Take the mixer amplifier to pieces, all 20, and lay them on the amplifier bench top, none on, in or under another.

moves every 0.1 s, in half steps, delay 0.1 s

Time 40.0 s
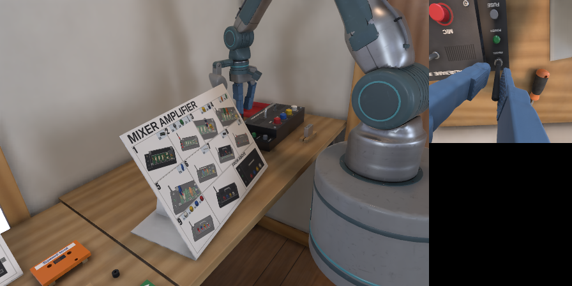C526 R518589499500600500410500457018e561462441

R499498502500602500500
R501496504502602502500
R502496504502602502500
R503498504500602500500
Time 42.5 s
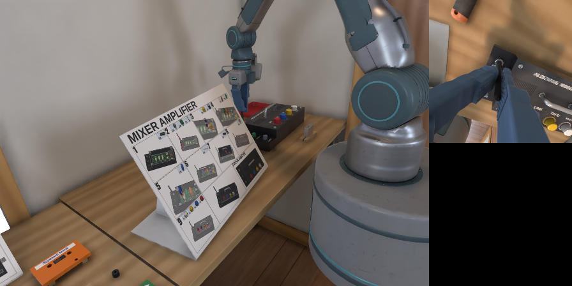C526 R520589500500600500551500586007e562462442

R500496500502476499500
R498496501502436499500
R497496499500408500500
R497496499500398500500
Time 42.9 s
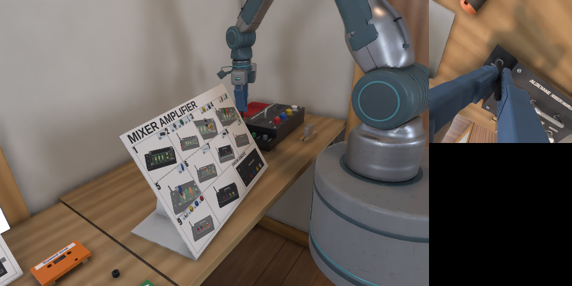C526 R520589500500600500513500599006e561462442

R497496496502398500500
R496496496502398500500
R497496495500398500500
R496498494500398500500
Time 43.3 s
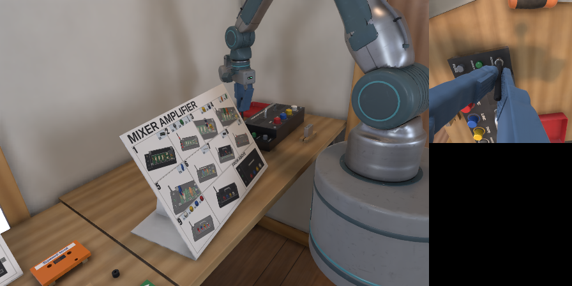C526 R519589500500600500441500580006e561462442

R498498493500398500500
R499496493500398500500
R499498491500398500500
R499498492500398500500
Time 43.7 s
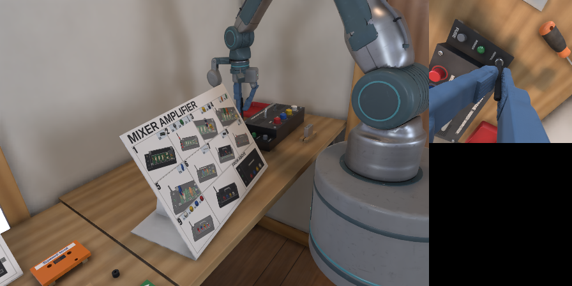C526 R519589500500600500401500517006e561462442

R500498490500398500500
R500498490500398500500
R500498490500422500514
R501498492500462500511
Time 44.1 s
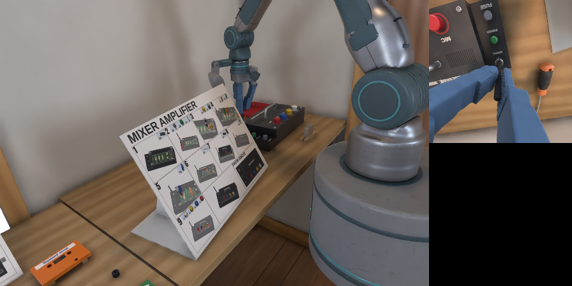C526 R519589499500600500414500449006e561462441

hold
hold
R498498499502524501500
R497498501502564501500
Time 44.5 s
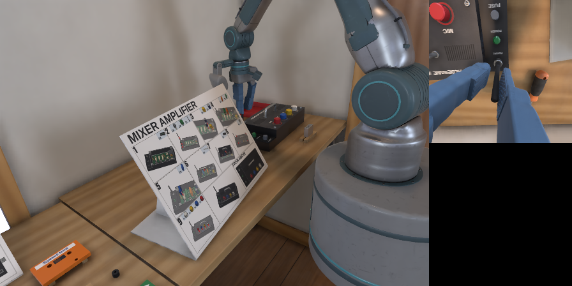C526 R519589499500600500413500451018e561462441

R497498501500592500500
R497498503499602502500
R499496504500604502500
R502496504500602500500
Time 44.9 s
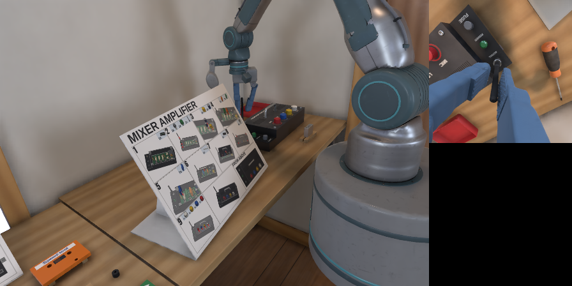C526 R518589500500600500402500521018e561462441

R505496503500602500500
R503498503500602500500
R507496503500602500500
R507498501500602500500
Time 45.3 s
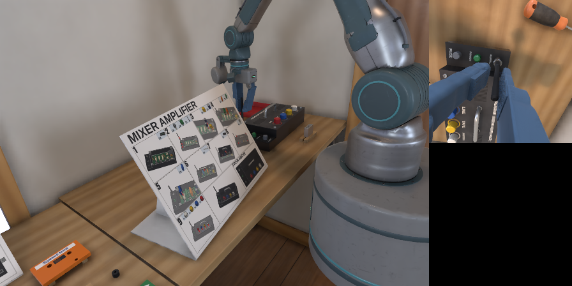C526 R519589501500600500444500583018e561462442

R507498500501602498500
R507498499501602498500
R507496497502602500500
R506496494502602500500
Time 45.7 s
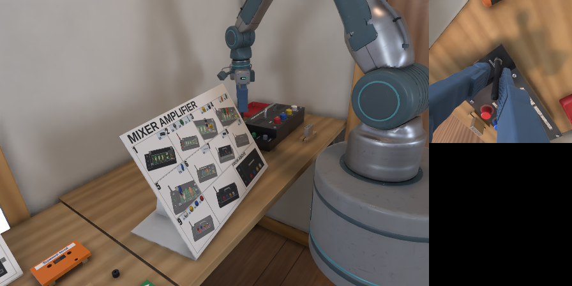C526 R520589501500600500517500599018e562462442

R505498493500578500500
R501498497500538500500
hold
hold
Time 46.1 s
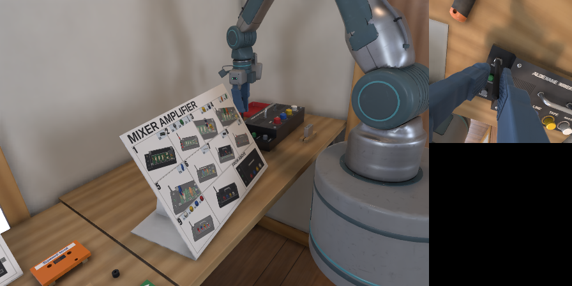C526 R521589501500600500551500586018e562462442

hold
R501498497500500500483
hold
R500498496
hold
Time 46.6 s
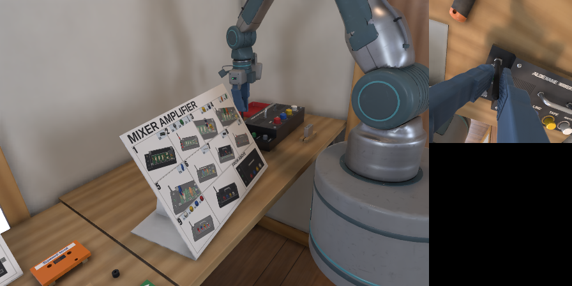C526 R520589500500600500551500586007e562462442

hold
hold
R501496502500476500500
R498496501500436500500
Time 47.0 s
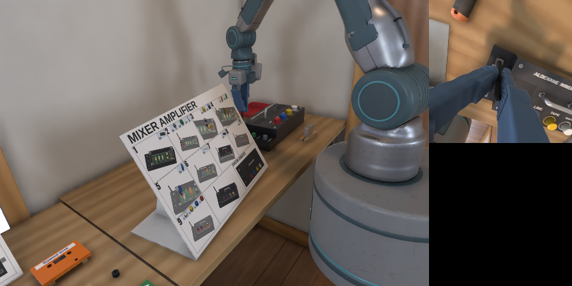C526 R520589500500600500545500589006e562462442

R496496500502408499500
R494498500503398501500
R494498499500396500500
R494498498500396500500
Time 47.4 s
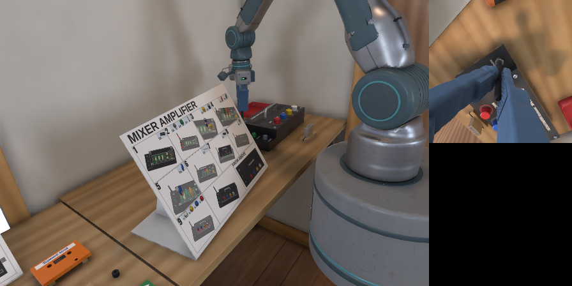C526 R520589501500600500475500597006e561462442

R495498497502398500500
R495498496502398501500
R495498494500396500500
R496498493500396500500
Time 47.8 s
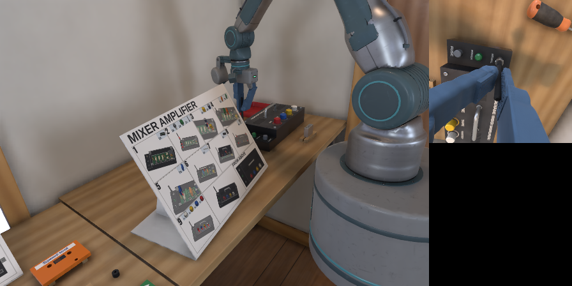C526 R519589500500600500415500553006e561462442

R497498492500396500500
R497498493500398500500
R499498492500398500500
R500498492500396500500
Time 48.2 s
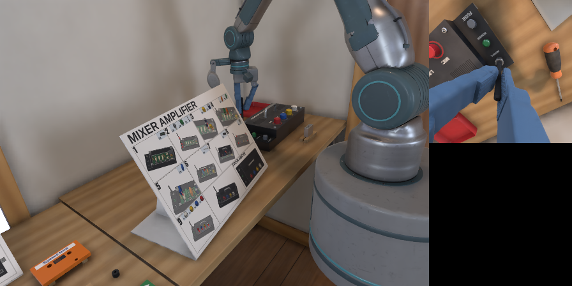C526 R519589500500600500402500480006e561462441

R500498492500418500514
R500498494500460500511
hold
hold
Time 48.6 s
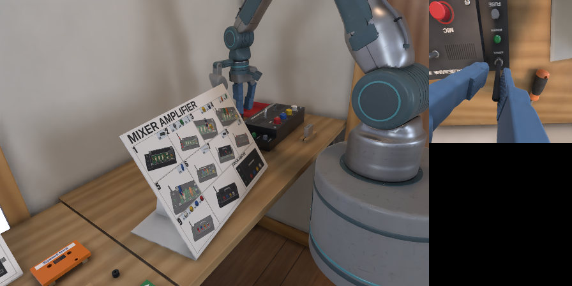C526 R519589499500600500416500446018e561462441

R499498497500524500500
R497498498500564500500
R495498502500592500500
R497498503499600502500
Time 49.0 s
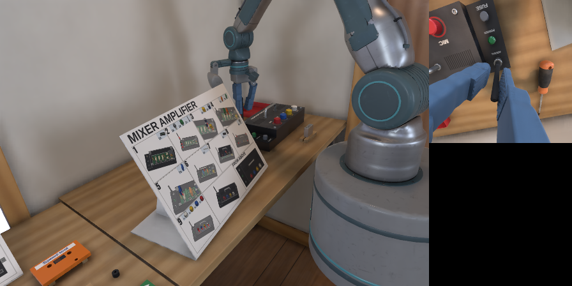C526 R518589499500600500401500483018e560462441

R499498504500602502500
R504496504500602500500
R505496503500602500500
R503496503502602499500
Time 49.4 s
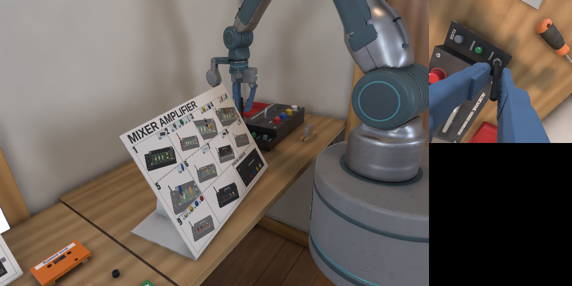C526 R518589501500600500417500556018e561462442

R503498501502602499500
R504498499500602500500
R507498500500602500500
R506496501500602500500
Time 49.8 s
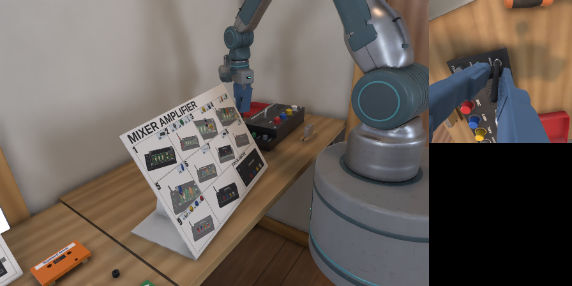C526 R519589501500600500479500598018e561462442

R505498497502602500500
R506498494502602500500
R505498493500578500500
R503498497500538500500
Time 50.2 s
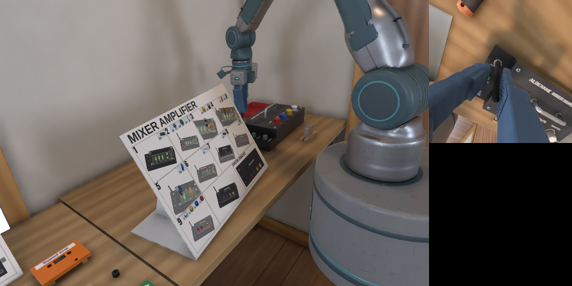C526 R520589501500600500547500588018e562462442

R501498497500510500500
hold
hold
R501496497500500500483
R502496499
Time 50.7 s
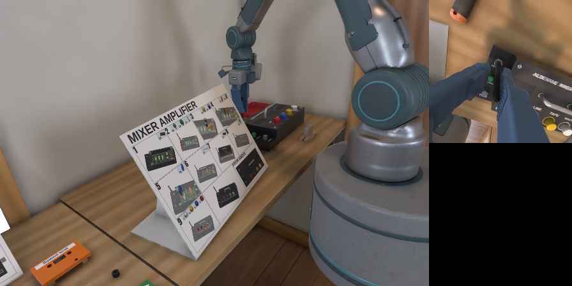C526 R520589501500600500551500586018e562462442

hold
hold
R503498501
hold
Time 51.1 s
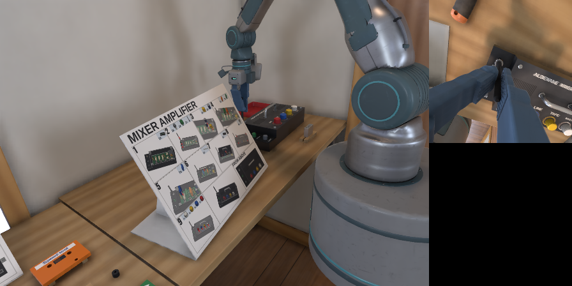C526 R520589500500600500551500586007e562462442

R503498501502476499500
R500498500502436499500
R499498498500408500500
R499498498500398500500
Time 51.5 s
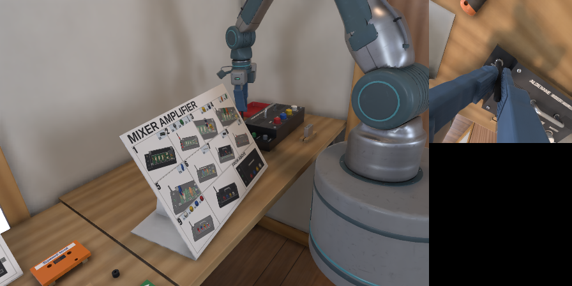C526 R520589501500600500513500599006e561462442

R498498498502396500500
R498498498502396500500
R497498497500398500500
R497498496500398500500
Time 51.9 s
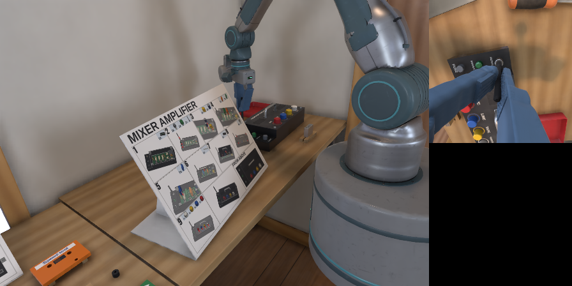C526 R519589500500600500441500580006e561462442

R496498495500398500500
R497498494501398501500
R499498494501398502500
R500498494501398502500
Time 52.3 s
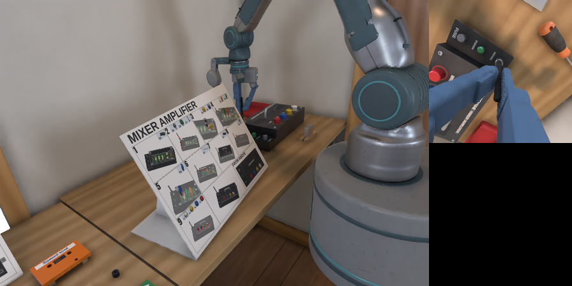C526 R519589500500600500401500517006e561462441

R501498494500400500500
R502498494500400500500
R501496496498420500500
R502490496497460501500
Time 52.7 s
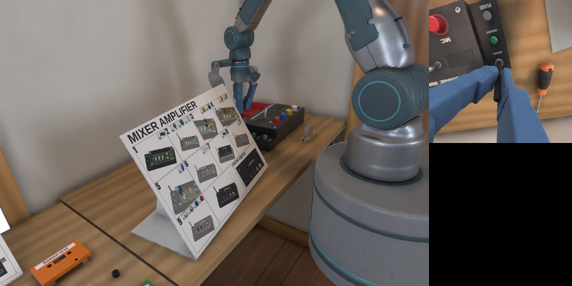C526 R519589499500600501414501450006e561462441

R500484496
R500476496
R501470498
R501466498
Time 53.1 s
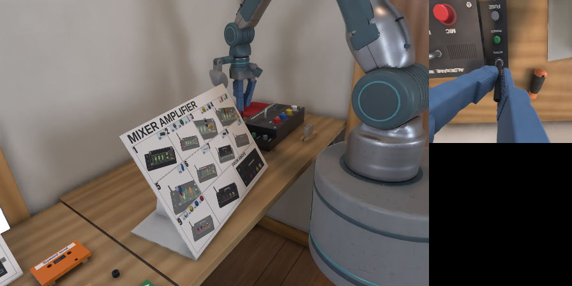C526 R519585499500600500416500446006e563460439

R501472498
hold
hold
hold
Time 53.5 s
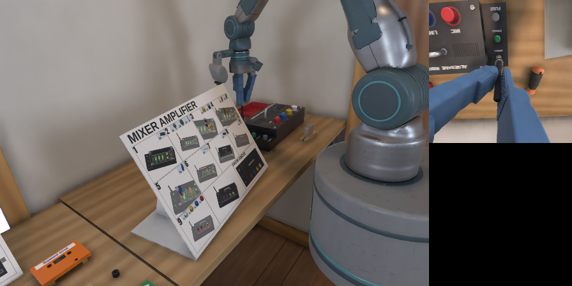C526 R519582499500600500416500446006e564459438

hold
R494482491499498497500
R479468484496496495500
R451470468488490492500
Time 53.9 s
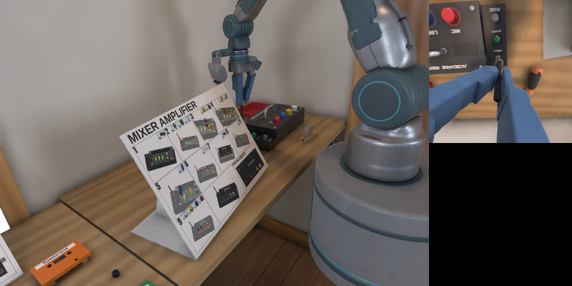C526 R517578498502600499417500445006e563459437

R427486454482482488500
R413502447478480482500
R407514444478480483500
R406524444478482482500
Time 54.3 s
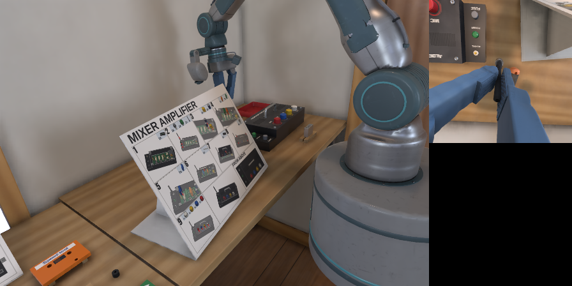C526 R499578488514598485425501434006e549466440

R410532445480482483500
R418546447483482484500
R428556453483484486500
R449560466486488488500
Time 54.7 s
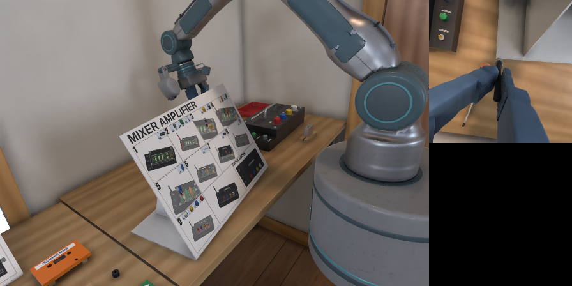C526 R481588477530592475435501424006e530482444

R470556478491492492500
R488544489
R496532495
R500522497501500502500
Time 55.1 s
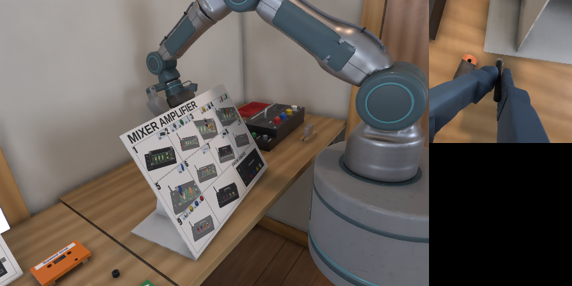C526 R477598474534590473437500422006e523491445

R502516499501500502509
R502510499
R498508501
R488512510505500506500
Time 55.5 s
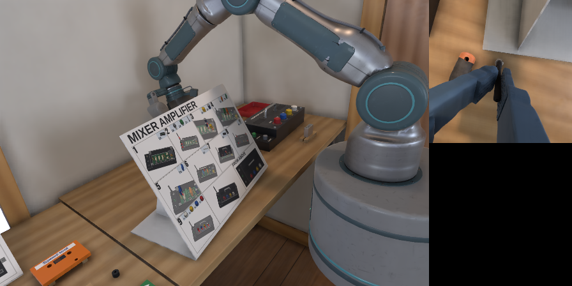C526 R476601474534590473437500422007e522493446

R478518520510500512500
R475524523513500516500
R478526520513500516500
R481526518513500516500
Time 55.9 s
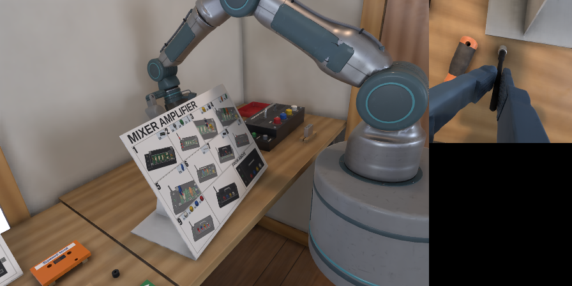C526 R471606478525595479437500422008e521494446

R484526515514500517500
R487524513514500517500
R489522509514500517500
R489522509514500517500
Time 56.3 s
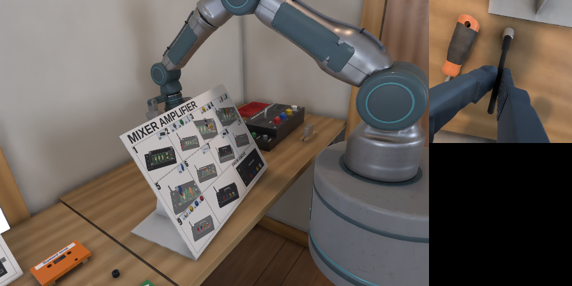C526 R467611481514598488437500422008e522492445

R489522509513500516500
R491520508513500516500
R493520508514498514500
R498520504512498511500
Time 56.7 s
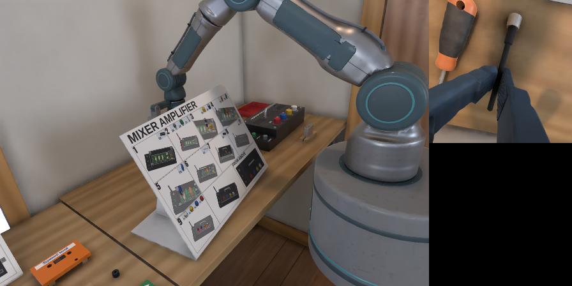C526 R465616483504600497438500422008e523490444

R498520501506500508515
R500512500502500506511
R500504500501500502500
hold
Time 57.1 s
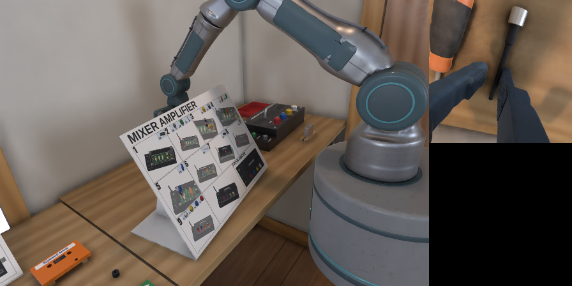C526 R465620483500600500438500422021e523490444

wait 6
R503498500
hold
R503498500
hold
hold
R502484499
